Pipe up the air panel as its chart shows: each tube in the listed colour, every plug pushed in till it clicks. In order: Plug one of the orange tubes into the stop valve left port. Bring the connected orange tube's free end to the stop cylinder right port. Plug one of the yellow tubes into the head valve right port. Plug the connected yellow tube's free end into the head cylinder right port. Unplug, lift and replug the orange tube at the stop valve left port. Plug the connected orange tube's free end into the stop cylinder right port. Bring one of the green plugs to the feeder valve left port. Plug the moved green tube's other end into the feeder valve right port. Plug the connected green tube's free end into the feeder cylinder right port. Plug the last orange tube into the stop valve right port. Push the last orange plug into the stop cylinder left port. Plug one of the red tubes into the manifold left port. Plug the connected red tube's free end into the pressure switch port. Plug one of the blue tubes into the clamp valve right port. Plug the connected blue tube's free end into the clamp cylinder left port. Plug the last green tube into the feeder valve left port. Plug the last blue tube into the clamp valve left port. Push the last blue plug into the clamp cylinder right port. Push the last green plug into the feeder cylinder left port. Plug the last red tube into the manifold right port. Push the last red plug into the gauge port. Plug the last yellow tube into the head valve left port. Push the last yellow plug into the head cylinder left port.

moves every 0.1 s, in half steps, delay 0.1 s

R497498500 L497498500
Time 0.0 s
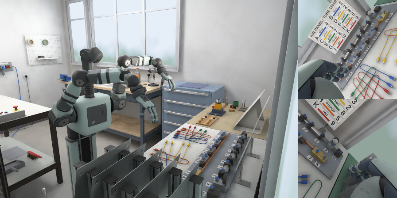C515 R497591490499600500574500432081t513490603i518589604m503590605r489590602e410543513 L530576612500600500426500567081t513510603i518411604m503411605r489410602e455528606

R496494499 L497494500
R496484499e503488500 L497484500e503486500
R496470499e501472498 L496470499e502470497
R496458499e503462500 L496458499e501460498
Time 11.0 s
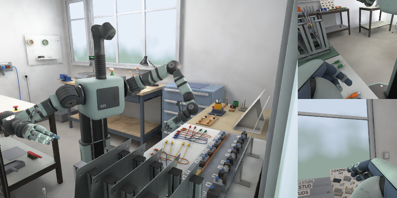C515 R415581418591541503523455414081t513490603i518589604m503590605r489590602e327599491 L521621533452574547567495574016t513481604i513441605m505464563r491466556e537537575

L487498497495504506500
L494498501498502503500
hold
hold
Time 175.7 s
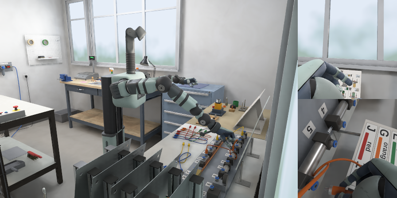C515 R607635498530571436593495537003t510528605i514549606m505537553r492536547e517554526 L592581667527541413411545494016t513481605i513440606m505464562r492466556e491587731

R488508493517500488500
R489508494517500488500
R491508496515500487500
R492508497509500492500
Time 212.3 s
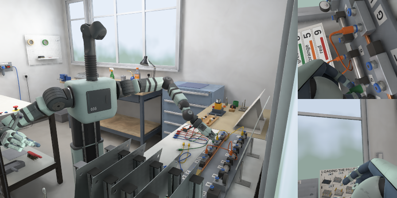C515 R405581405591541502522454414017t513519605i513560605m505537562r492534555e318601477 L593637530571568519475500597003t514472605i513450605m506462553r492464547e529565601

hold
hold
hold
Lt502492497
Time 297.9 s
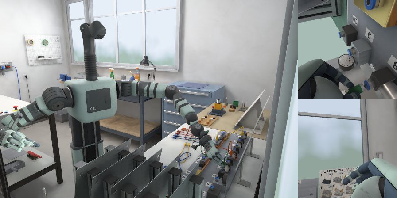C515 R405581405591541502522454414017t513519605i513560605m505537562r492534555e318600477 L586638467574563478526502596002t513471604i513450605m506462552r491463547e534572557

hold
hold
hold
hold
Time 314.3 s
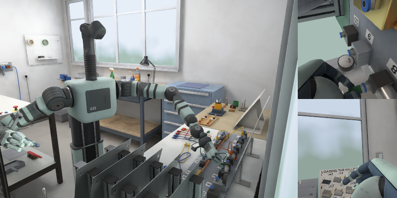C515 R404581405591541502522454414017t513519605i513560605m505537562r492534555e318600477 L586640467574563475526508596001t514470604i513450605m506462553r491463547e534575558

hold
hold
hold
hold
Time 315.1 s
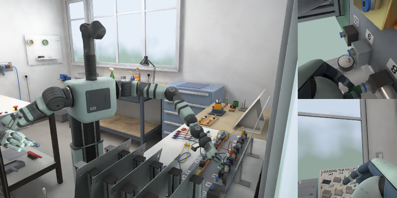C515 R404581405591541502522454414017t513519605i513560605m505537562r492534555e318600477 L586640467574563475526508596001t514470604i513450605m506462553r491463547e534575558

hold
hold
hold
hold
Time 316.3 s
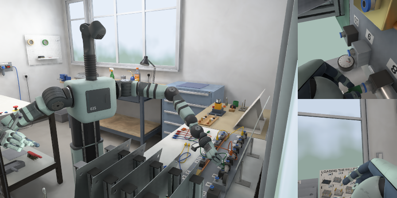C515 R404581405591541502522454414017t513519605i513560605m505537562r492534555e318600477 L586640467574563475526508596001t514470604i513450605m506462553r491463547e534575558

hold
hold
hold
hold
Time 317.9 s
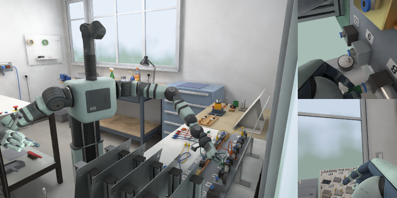C515 R404581405591541502522454414017t513519605i513560605m505537562r492534555e318600477 L586640467574563475526508596001t514470604i513450605m506462553r491463547e534575558

hold
hold
hold
hold
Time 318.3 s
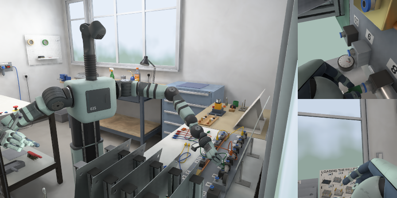C515 R404581405591541502522454414017t513519605i513560605m505537562r492534555e318600477 L586640467574563475526508596001t514470604i513450605m506462553r491463547e534575558

hold
hold
hold
hold
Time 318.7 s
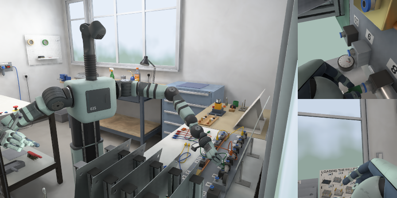C515 R404581405591541502522454414017t513519605i513560605m505537562r492534555e318600477 L586640467574563475526508596001t514470604i513450605m506462553r491463547e534575558

hold
hold
hold
hold
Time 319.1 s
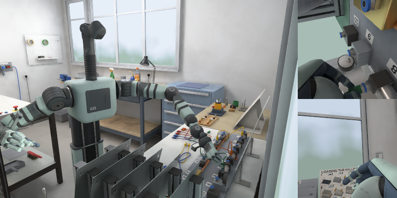C515 R404581405591541502522454414017t513519605i513560605m505537562r492534555e318600477 L586640467574563475526508596001t514470604i513450605m506462553r491463547e534575558

hold
hold
hold
hold
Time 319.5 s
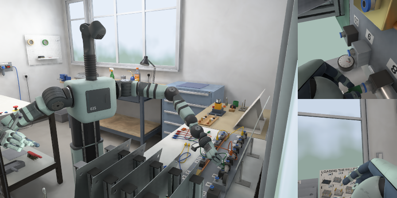C515 R404581405591541502522454414017t513519605i513560605m505537562r492534555e318600477 L586640467574563475526508596001t514470604i513450605m506462553r491463547e534575558

hold
hold
hold
hold
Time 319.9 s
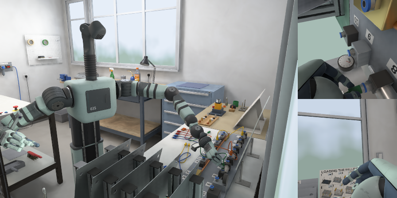C515 R404581405591541502522454414017t513519605i513560605m505537562r492534555e318600477 L586640467574563475526508596001t514470604i513450605m506462553r491463547e534575558

hold
hold
hold
hold
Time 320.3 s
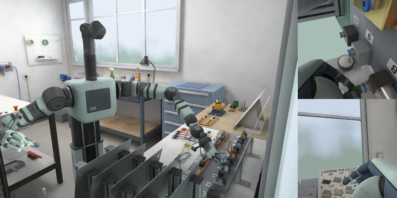C515 R404581405591541502522454414017t513519605i513560605m505537562r492534555e318600477 L586640467574563475526508596001t514470604i513450605m506462553r491463547e534575558

hold
hold
hold
hold
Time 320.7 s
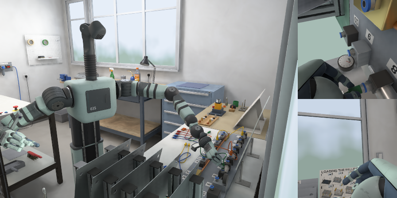C515 R404581405591541502522454414017t513519605i513560605m505537562r492534555e318600477 L586640467574563475526508596001t514470604i513450605m506462553r491463547e534575558

hold
hold
hold
hold
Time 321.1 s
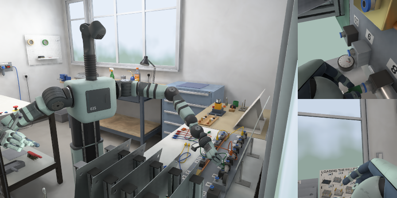C515 R404581405591541502522454414017t513519605i513560605m505537562r492534555e318600477 L586640467574563475526508596001t514470604i513450605m506462553r491463547e534575558

L502508504t505484494i503517493
L500500503t501497499i500503499
L500500503t500501500i500499500
L499498504
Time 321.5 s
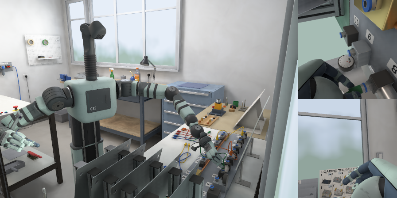C515 R405581404591541502522454414017t513519605i513560605m505537562r492534555e318600477 L586639467573563475526507596002t514471604i513450605m506462553r491463547e534574558

L491492506t501500500
L481480508t501501500i500500499
L467462513t500504500i500497500
L462444516502502501500t499508500i499492500m500500502r500502503
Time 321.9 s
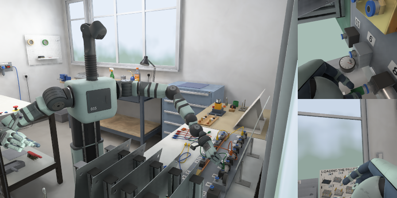C515 R405581404591541502522455414017t513519605i513560605m505537562r492534555e318600477 L584638468573564475526507596004t514472604i513449605m506462553r491463547e534572560

L466424515507506513500t499508500m500502504r500501504
L473414515513508525500t499506500m500503505r500501504
L474428528515508527500m499501506r500501505
L469454544513508525500m499499505e498470536
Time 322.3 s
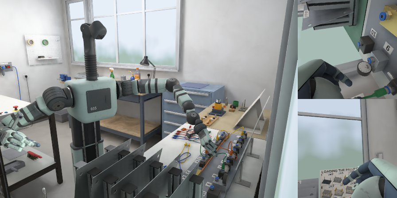C515 R405581405591541502522454414017t513519605i513560605m505537562r492534555e318600478 L576623471566571476529505596014t513480604i512441605m506464557r491465550e535561567

L461482564515510529500m500500502r500501504e498486546
L456502580517510531500m500500502
L453514585519510532500m500500502
L453520585517512533500m500499501
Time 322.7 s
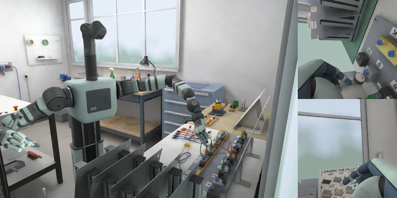C515 R405581405591541502522454414017t513519605i513560605m505537562r492534555e318600477 L568619484548586481535501594016t513481604i512440605m505464561r491466555e534556578

L453524585517512533500m500499501
L453524585519512532500
L451524584520512533500
L451524584519510535500
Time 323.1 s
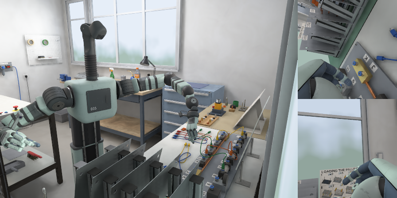C515 R405581405591541502522454414017t513519605i513560605m505537562r492534555e318600477 L556624502525596490543498590017t513481604i512440605m505464562r491466555e533556588

L453526585517510533500
L453526585517512533500
L453526585517512533500e495516516
L454524583519512532500e497516513
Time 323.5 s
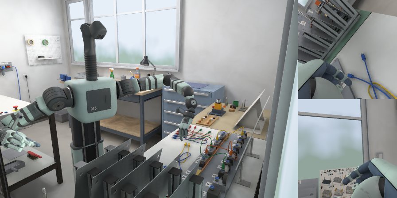C515 R405581405591541502522454414017t513519605i513560605m505537562r492534555e318600477 L543630523496600503552499585017t513481604i512440605m505464562r491466555e531559596

L452526582519510532500
L452526582519510532500
L457522573515510529500
L465518559513510523500
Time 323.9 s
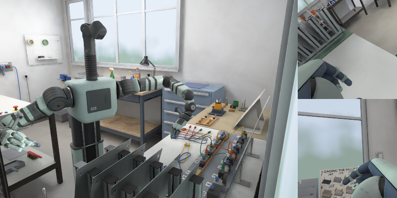C515 R405581405591541502522454414017t513519605i513560605m505537562r492534555e318600477 L534635539476596516558501582017t513481604i512440605m505464562r491466555e530561598

L479510534507506513500
L492502511504502505500
hold
hold
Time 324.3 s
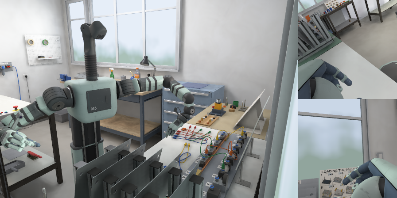C515 R405581405591541502522454414017t513519605i513560605m505537562r492534555e318600477 L529637547466591522561503579017t513481604i512440605m505464562r491466555e530562598

hold
hold
B500501500
B498506500
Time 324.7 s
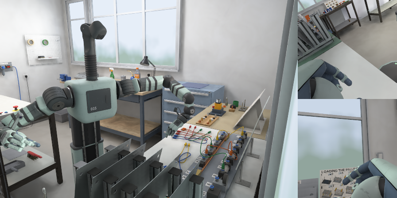C515 R405581405591541502522454414017t513519605i513560605m505537562r492534555e318600477 L529637547466591523561503579017t513481604i512440605m505464562r491466555e530562598

B496516500
B493527500
B490536501
B487544501
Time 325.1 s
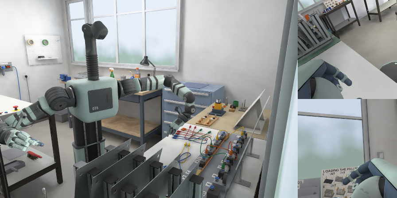C515 R408582409591541502522455414017t513519605i513560605m505537562r492534555e322600483 L532637551467591523561502579017t513481604i512440605m505464562r491466555e534562603

B486552501
B485557501
B484560501
B483562500
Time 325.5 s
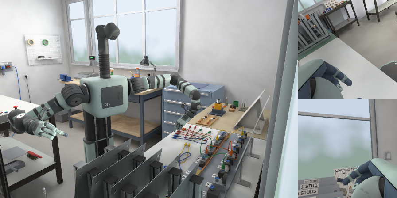C515 R422581428591541502522454414017t513519605i513560605m505537562r492534555e335600501 L546637571466591523561503579017t513481604i512440605m505464562r491466555e547562622

B483562500
B484560501
B485556501
B486550501
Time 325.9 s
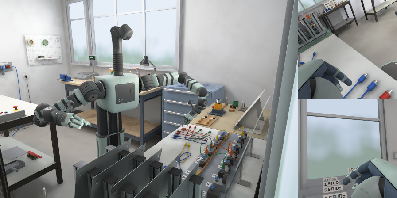C515 R439581452591541502523454414017t513519605i513560605m505537562r492534555e352600523 L562637594466591523561503579017t513481604i512440605m505464562r491466555e563562645

B488542501
B491534501
B494525500
B497514500
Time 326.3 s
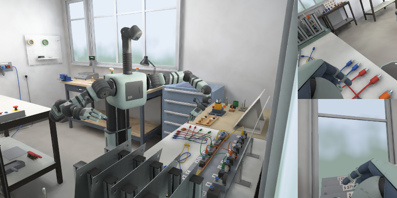C515 R452581469591541502523454414017t513519605i513560605m505537562r492534555e365600541 L575637612466591522561503580017t513481604i512440605m505464562r491466555e576562664

L497498498
hold
hold
hold
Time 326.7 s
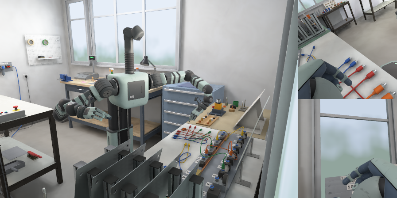C515 R453581470591541503523454414017t513519605i513560605m505537562r492534555e366600542 L576637613466591523561503580017t513481604i512440605m505464562r491466555e577562664

hold
hold
hold
hold
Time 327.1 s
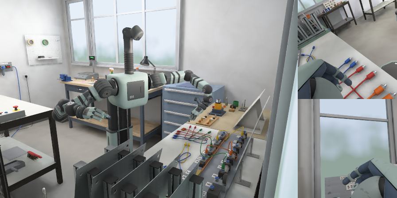C515 R453581470591541503523454414017t513519605i513560605m505537562r492534555e366600542 L576637613466591522561503580017t513481604i512440605m505464562r491466555e577562664

hold
hold
hold
hold
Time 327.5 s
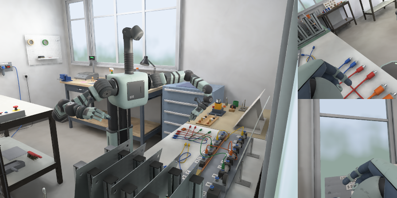C515 R453581470591541503523454414017t513519605i513560605m505537562r492534555e366600542 L576637613466591523561503580017t513481604i512440605m505464562r491466555e577562664

hold
L491528498
L485556496500498500500
L488560499
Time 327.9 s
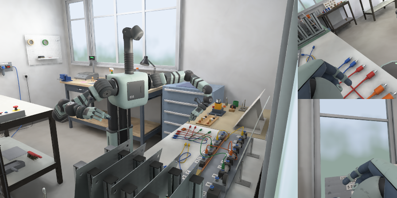C515 R453581470591541503523454414017t513519605i513560605m505537562r492534555e366600542 L576640613466591523561503579017t513481604i512440605m505464562r491466555e577562664

L496548502
L499526502
L499508502
hold
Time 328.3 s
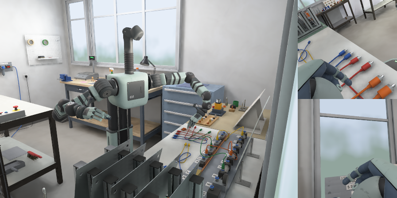C515 R453581470591541503523454414017t513519605i513560605m505537562r492534555e366600542 L574650613466591523560503580017t513481604i512440605m505464562r491466555e578565661

hold
hold
hold
hold
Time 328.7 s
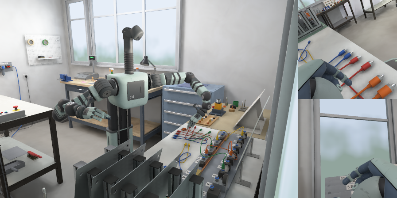C515 R453581470591541503523454414017t513519605i513560605m505537562r492534555e366600542 L574650613466591522560503580017t513481604i512440605m505464562r491466555e578565661

hold
hold
hold
L475504506500496500500t499499500
